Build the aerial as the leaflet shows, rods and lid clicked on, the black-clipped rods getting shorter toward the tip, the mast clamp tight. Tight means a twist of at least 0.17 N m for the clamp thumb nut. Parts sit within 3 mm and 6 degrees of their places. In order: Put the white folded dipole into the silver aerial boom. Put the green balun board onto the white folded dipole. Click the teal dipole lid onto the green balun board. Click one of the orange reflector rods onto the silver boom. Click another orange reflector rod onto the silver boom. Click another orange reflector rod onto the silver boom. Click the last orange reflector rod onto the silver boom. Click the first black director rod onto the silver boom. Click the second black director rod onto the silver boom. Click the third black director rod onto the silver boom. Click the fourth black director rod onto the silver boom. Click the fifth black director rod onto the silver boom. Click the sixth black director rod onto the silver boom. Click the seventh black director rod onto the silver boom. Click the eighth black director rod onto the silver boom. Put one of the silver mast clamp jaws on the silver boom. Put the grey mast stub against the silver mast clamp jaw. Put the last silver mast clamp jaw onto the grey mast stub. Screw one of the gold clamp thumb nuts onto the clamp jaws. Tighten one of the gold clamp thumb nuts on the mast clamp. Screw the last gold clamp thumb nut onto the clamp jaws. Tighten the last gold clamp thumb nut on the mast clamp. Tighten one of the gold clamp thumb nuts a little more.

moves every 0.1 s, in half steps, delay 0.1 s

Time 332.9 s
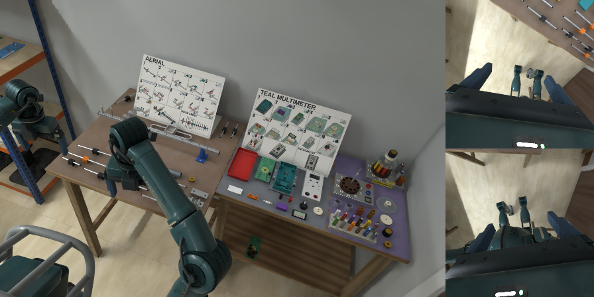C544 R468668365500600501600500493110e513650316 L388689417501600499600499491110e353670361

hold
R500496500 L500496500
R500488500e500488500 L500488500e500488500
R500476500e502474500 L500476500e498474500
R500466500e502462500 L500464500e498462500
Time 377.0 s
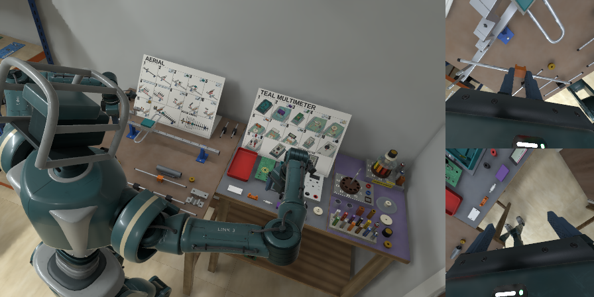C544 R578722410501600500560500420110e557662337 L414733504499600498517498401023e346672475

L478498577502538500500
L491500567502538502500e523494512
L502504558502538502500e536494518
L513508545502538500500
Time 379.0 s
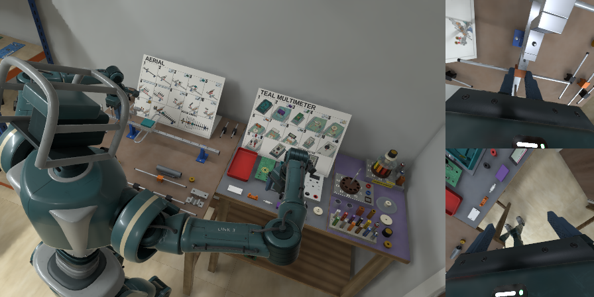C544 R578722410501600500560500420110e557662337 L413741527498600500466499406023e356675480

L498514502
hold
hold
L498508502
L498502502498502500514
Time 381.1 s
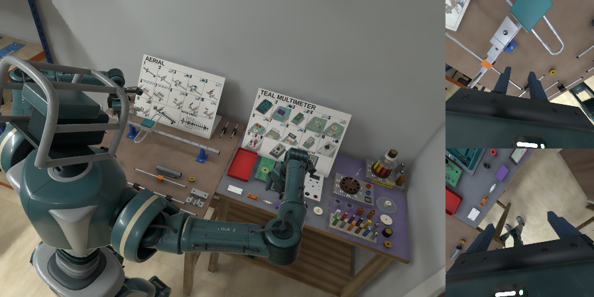C544 R578722410501600500560500420110e557662337 L421733505499600499522499402037e352671478

L560518419500462500500e538494514
L564518421500462500500
L568522420498462500500
L568524420498462498500
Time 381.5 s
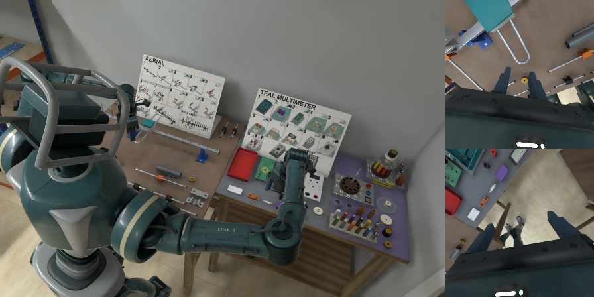C544 R578722410501600500560500420110e557662337 L435737487499600499548500412037e360671481

L570524422500462498500
L570524422500462500500e582508514
Re500498500 L569524428500462500500e583508507
L567528433500462498500e583514503
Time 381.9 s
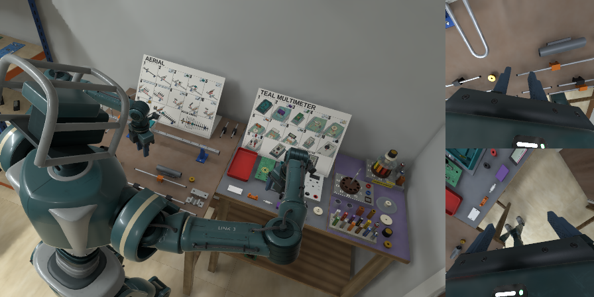C544 R578721410501600500560500420110e557661337 L450741470499600499570500429037e376673485

L562528441500462500500e578520500
L561524447500462498500e576514494
L550528457500464498500
L539526470500466500500
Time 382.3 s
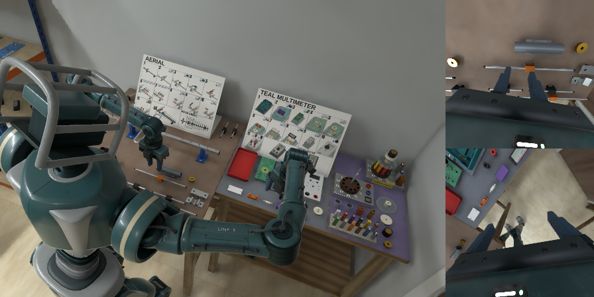C544 R578722410501600500560500420110e557662337 L464748457500600499588499452037e394676484

L520528484500476500500
L508524495500488498500
L502514498
L500504500500498500500
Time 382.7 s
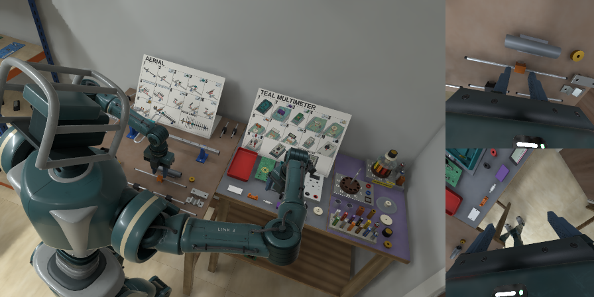C544 R578722410501600500560500420110e557662337 L468753454500600499594499466037e401680483

hold
hold
L500510502
L500520502
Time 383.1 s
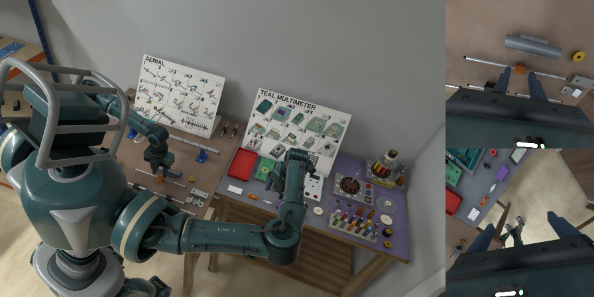C544 R578722410501600500560500420110e557662337 L468753454500600499594499466037e401680483

L500522500
L500516500
L500508500
hold
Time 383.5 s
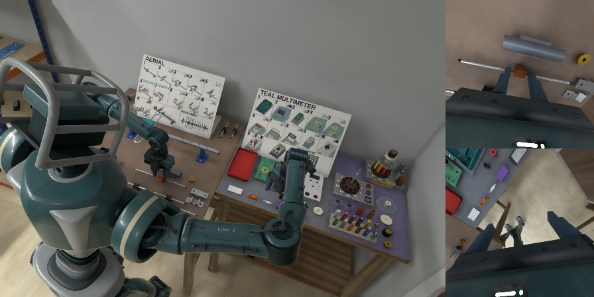C544 R578722410501600500560500420110e557662337 L468758454500600499594499466037e402683483

L500500500500500500475
hold
hold
hold
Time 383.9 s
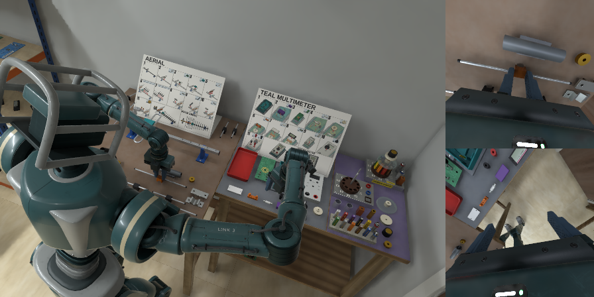C544 R578722410501600500560500420110e557662337 L468758454500600499594499466023e402683483

L500498500
L500488500
L500476502500504500500
L489468507500514500500
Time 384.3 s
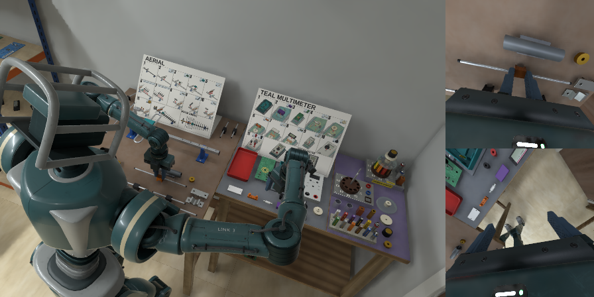C544 R578722410501600500560500420110e557662337 L468756454500600499594499466023e401682483

L475464515500526500500
L459458526500534500500
L443454536500536500500e433466511
Re500494500 L434456545500538500500e420464506
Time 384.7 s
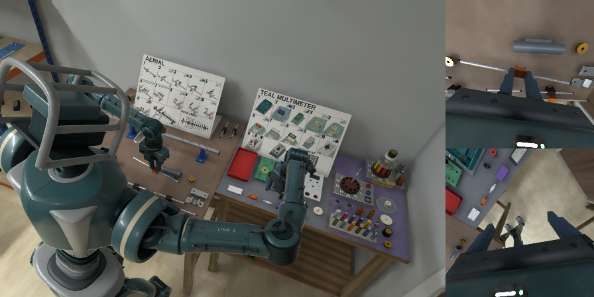C544 R578722410501600500560500420110e557662337 L461747459500600499585499447023e395678484

L431460553500538500500
L430460560500536502500
L426458564500538502500
L425464566500538502500
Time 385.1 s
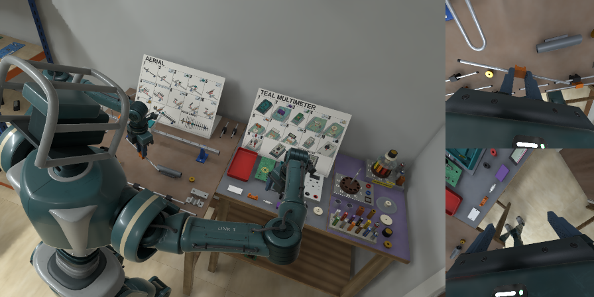C544 R578722410501600500560500420110e557662337 L446738471500600499567499426023e376671485

L429470570500538502500
L436472575500538500500
L440474579500538500500e444492480
L446478578500538502500e460494484
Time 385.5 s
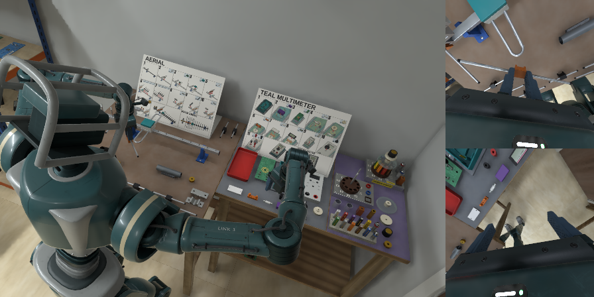C544 R578722410501600500560500420110e557662337 L431731487500600499543499410023e358670481

L452482579500538502500e475494489
L462484576500536500500
L470486574502538500500
L477492571502538500500
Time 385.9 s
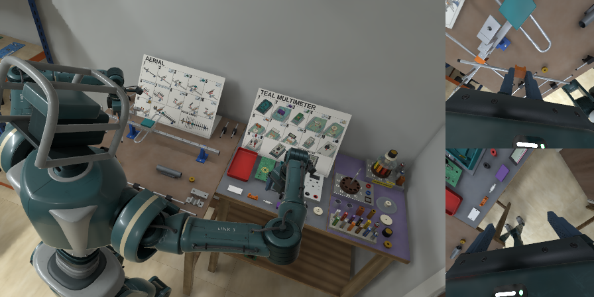C544 R578722410501600500560500420110e557662337 L421727504500600498517498401023e352669478

L485496568502538502500
L496498561500538502500
L506500554500538500500
L512502541502536500500
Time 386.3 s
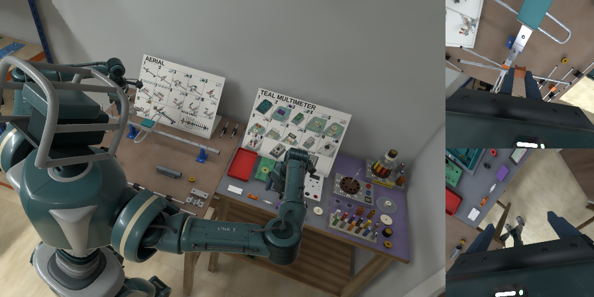C544 R578722410501600500560500420110e557662337 L418726518499600498488498401023e355669479

L513502527502534500500
L508508515500524500500
L503514506500512500500
L500512500
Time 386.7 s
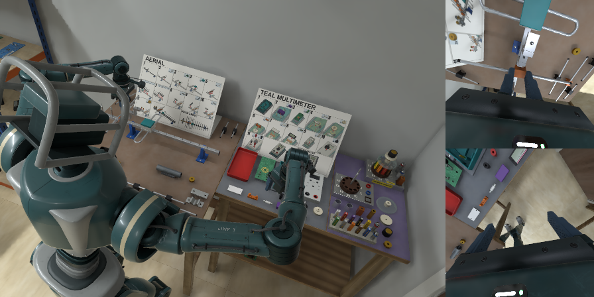C544 R578722410501600500560500420110e557662337 L420728524499600499467498406023e360670481

hold
hold
hold
L504504500
L506508499
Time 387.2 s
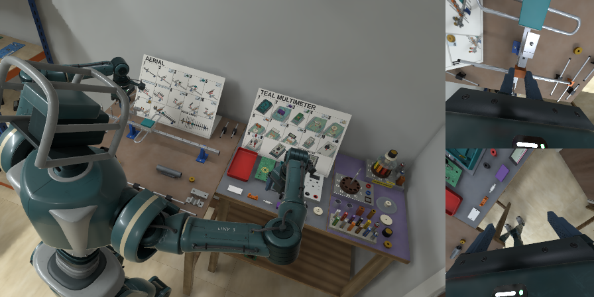C544 R578722410501600500560500420110e557662337 L420729524499600499466499406023e360670481

L504512500
L500512500
L498510500
L498510500
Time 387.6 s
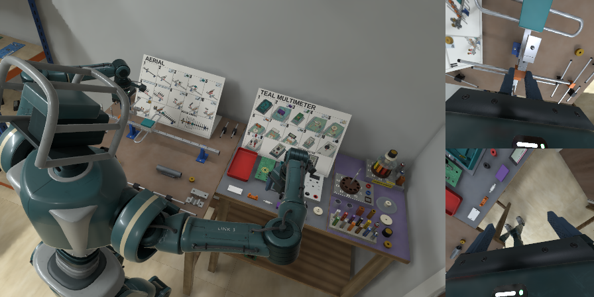C544 R578722410501600500560500420110e557662337 L421731524499600499466499406023e360671481

L500512500
L498514500e500500500
L498514502e502494500
L496514502e500502500
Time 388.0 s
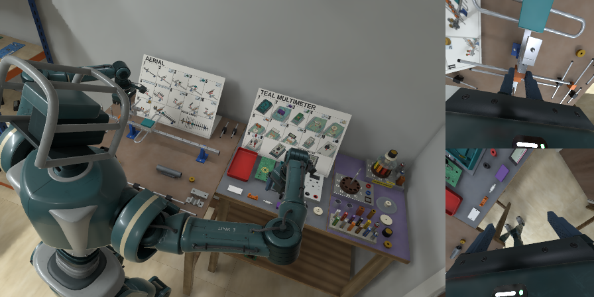C544 R578722410501600500560500420110e557662337 L421733524499600499466499406023e360672482

Le500506500
hold
hold
hold
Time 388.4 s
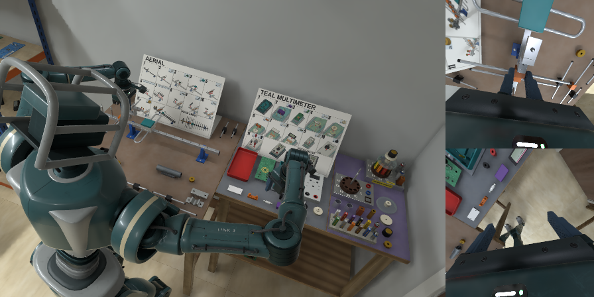C544 R578722409501600500560500420110e557662337 L421733524499600499466499406023e360671482

L496508502
L498504502500500502514
L498502502500500500509
hold
hold
